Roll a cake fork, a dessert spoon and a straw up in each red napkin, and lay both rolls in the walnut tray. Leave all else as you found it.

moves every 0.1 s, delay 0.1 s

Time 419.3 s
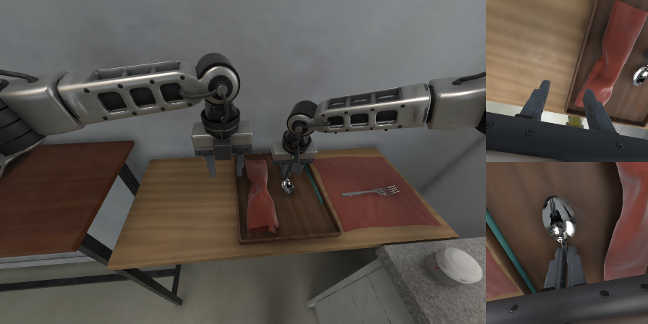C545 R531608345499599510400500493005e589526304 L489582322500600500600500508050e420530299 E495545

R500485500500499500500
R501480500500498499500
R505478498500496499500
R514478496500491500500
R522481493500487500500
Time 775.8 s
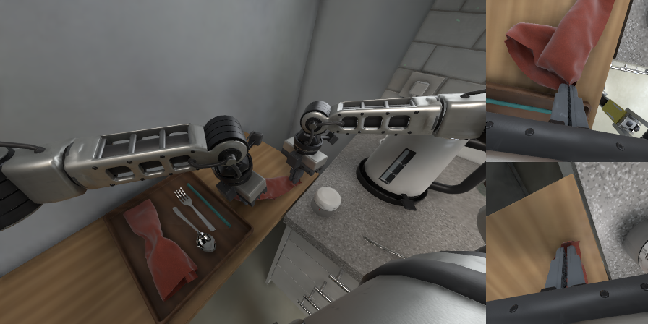C545 R538610341496600497558500419005e600534308 L500597314516597516572500430002e424543282 E478545

R500503501499500500497
hold
R500503500
R499503501
R499503501500500500500
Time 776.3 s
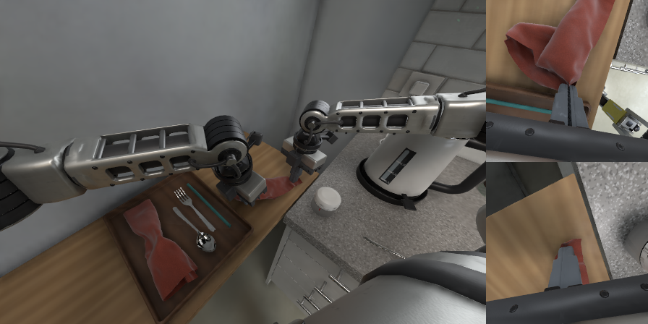C545 R538610341496600497558500419000e600534309 L500597314516597516572500430002e424543282 E478545

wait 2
R500501500
R500498501500499500500 L500501500
R500494501500498500500 L500501500499500501500
R501490501500497500500 L500500500499500502500
R501488502500497500500 L501500500499500502500
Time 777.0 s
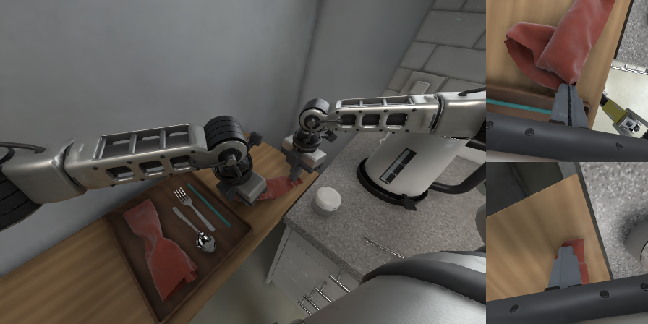C545 R537608341496600497560500420000e600534308 L501597314515598515572500430002e424542282 E478545

R501487503500496501500 L501500500498500502500
R501487504500496501500
R501488506500496500500 L500500500498500501500
R500489509500495500500 L499500499498500502500
R499490510500495500500 L499500500498500502500
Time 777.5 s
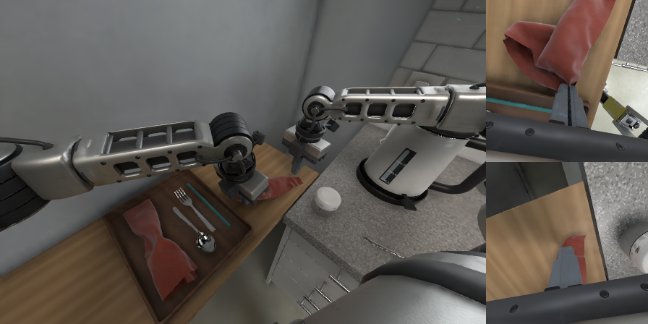C545 R538601344496600497566500425000e600532308 L501597314512599512572500430002e426542283 E478545

R500491510500495500500 L500500500498500502500
R500493509500496500500 L500500500
R499495507500497500500 L500500500499500501500
R499497506
R500499503500499499500
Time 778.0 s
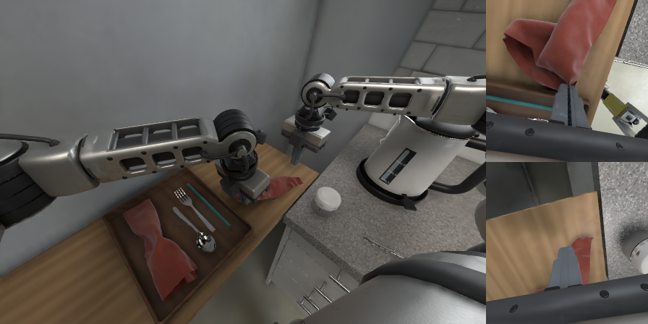C545 R538597348496600496571500430000e598531310 L500597314509599509572500430002e428541283 E478545

R501500501
R501500500500500500500
R500500500
hold
R500500499500497500500
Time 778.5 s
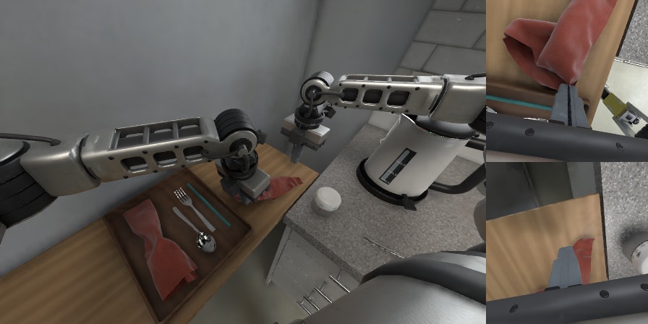C545 R538597349496600496571500430000e598531310 L500597314509599509572500430002e428541283 E478545

R500499498500494500508
R500500497501491500500 L500499500501500499500
R500500496501488500506
R501501495501485500500 L501500500501500499500
R501501494501483499506 L501500499502500498500
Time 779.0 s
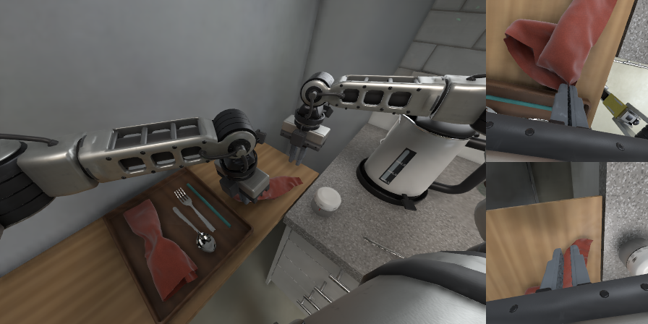C545 R538597347497600497582501443012e599532309 L500597314510599510572500430002e427541283 E478545

R501501494501483499500
R500500494500483500505 L500501501501500499500
R501501495500482500500 L500501501502500498500
R501501494501482500505 L500500501
R501501494501483500500e502497499 L500499500501500499500
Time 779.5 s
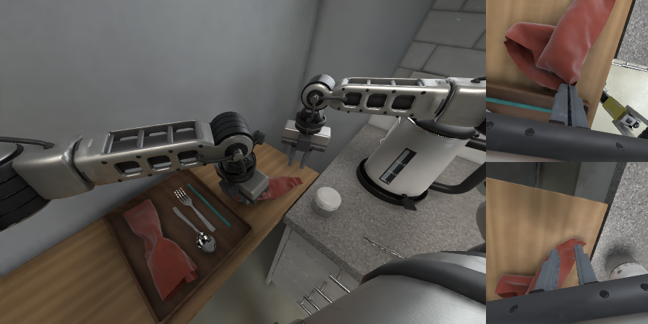C545 R538598344499600497596501473028e600532308 L501597314513598514572500430002e425542282 E478545

R501501494501483500500 L501500500501500498500
R501502494501483500500 L501500500502500498500
R501504493500483500500
R500505492500483500500 L500499501502501499500
R500506491501483500504 L500499501502500498500
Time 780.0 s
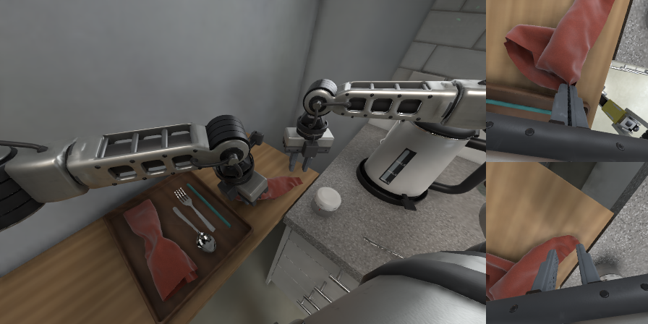C545 R539599341499600498600501505028e602532307 L501597314515598516572500430002e424542282 E478545

R500507492501483500500 L500500500501500498500
R500507493500483500500 L501500500501500498500
R500508495500482500500 L501500500502500499500
R500509496500483500500 L500500500502500499500
R500511496500489500500 L499500500501500499500
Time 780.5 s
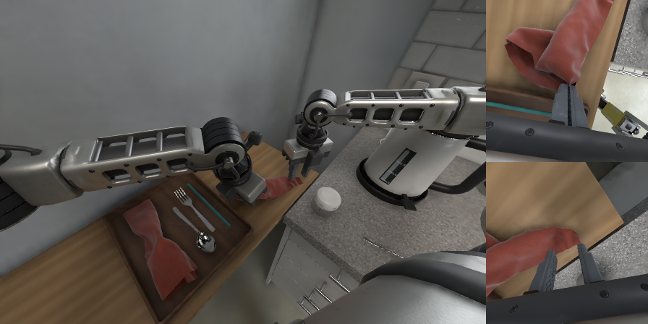C545 R539603337499600499593501538032e602533306 L501597314518596519572500430002e422543281 E478545

R499513497501494500503 L499500500501500499500
R499512498 L500501500501500499500
R500508499500499500497
R500504499
hold
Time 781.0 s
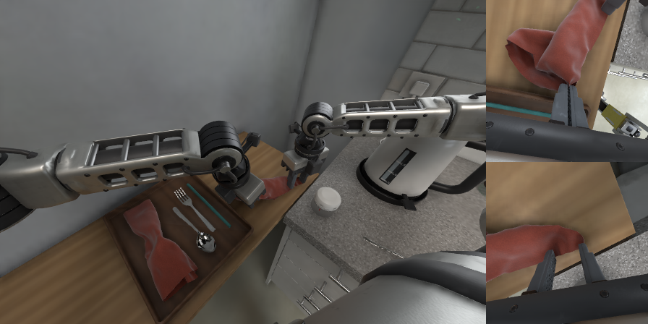C545 R539608336500600500589501546030e602534307 L501597315520596520572500430002e421544281 E478545

hold
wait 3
R501501500
R501502500
R500503500
R500503500
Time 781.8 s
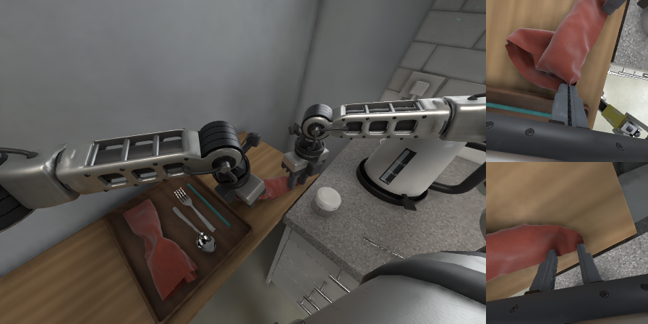C545 R539609335500600499589501546030e602535307 L501597315520596520572500430002e421544281 E478545

R500503500
R500503501
R499503500500499500495
R499504500
hold
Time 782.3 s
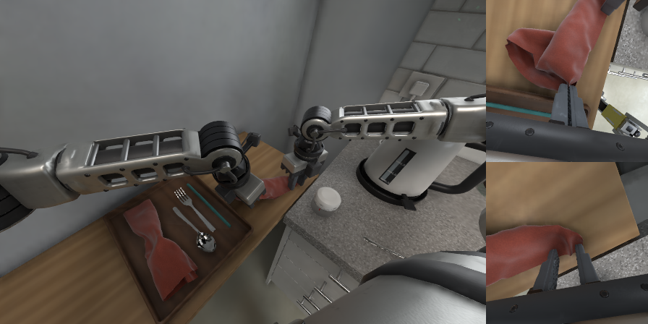C545 R538610336499600500588501547025e602535307 L501597315520596521572500430002e421544281 E478545

R500503500
R500503500500500500497
hold
R501503500500501499497
R500502500
R500503500500500499497
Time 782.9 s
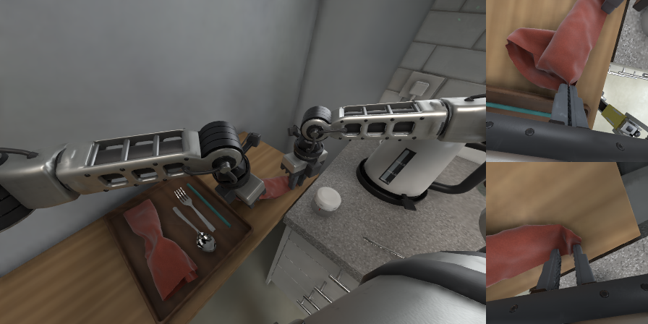C545 R538610336500600500589501546020e601535307 L501597315520596520572500430002e421544281 E478545

hold
hold
hold
R500503499499500500497
hold
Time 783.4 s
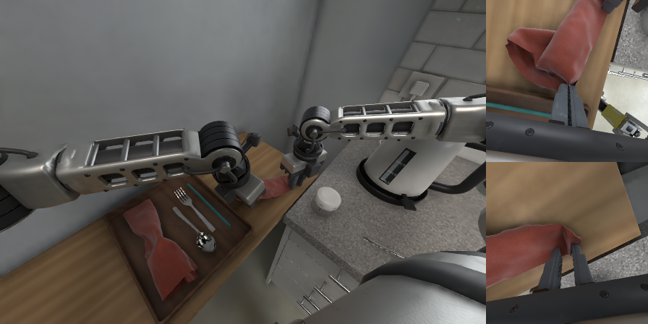C545 R538610335499600500589501546014e601535307 L501597315520596520572500430002e421544281 E478545

hold
hold
R501503500500500499497
hold
R500503499
R500503499500500500500
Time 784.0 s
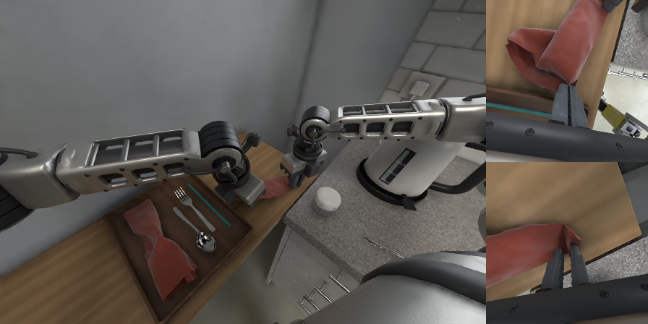C545 R538610335500600500589501546012e601535307 L501597315520596520572500430002e421544281 E478545

R501503500500500500497
hold
R501503500500500499497
R500503499
R500503499499500500504
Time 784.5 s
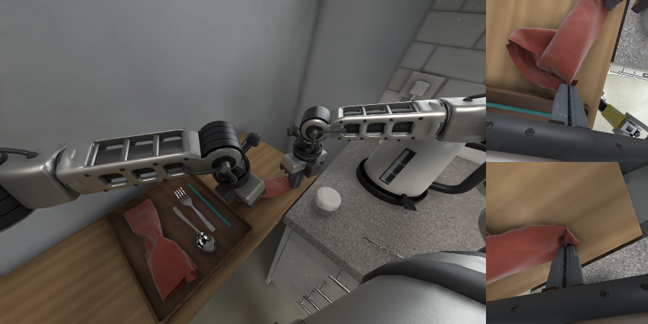C545 R538610335499600500589500546002e601535307 L501597315520596520572500430002e421544281 E478545

R500503499499500500500
R500503499500500500495
hold
hold
R500503499499500499500
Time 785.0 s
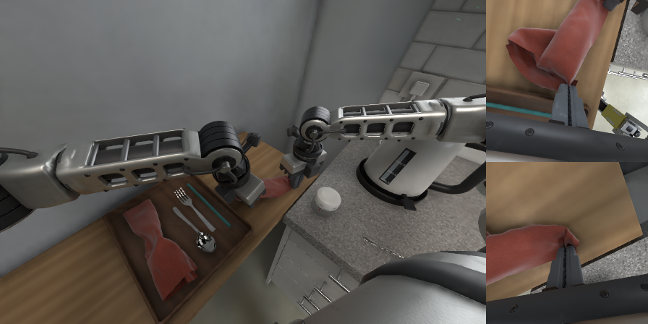C545 R538610335499600500589501546002e601535307 L501597315520596520572500430002e421544281 E478545

hold
hold
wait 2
R500501500 L500500500
R500498502500501500500
R500495504500502500500 L500500500499500501500
